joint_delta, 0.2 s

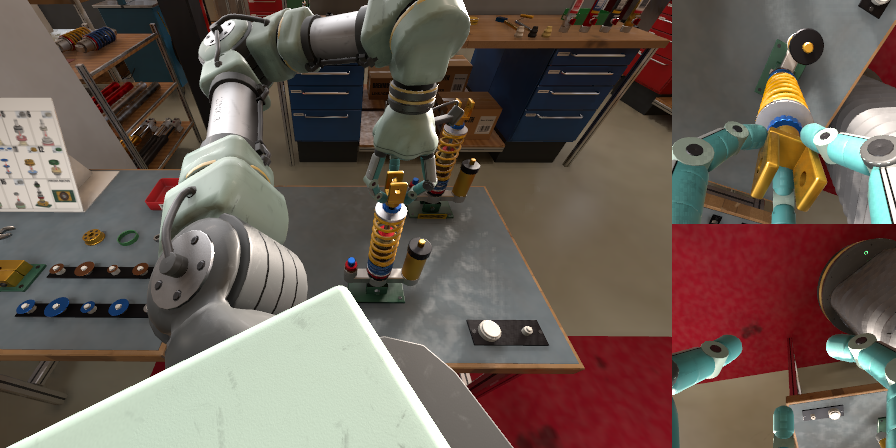R joints 125 71 -89 118 -125 151 60, 335 -372 1131, 0 0 -100, -34 94 0, 73, tips 0 -44 146, 39 22 146, -38 22 146. L joints 118 74 -94 130 -113 126 -49, 324 338 1054, 0 -3 -100, 45 -89 2, 29, tips 0 23 146, 19 -12 147, -19 -11 146. Torso joints 333. Base. Head 61 48. Camera 62 70 1370, 32 59 -74, 88 -48 0

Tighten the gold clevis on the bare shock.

R500501500501500500500501t500500500i500500500m500500500 L547499445501521474134485t500488495i482509492m517511490 B500500500
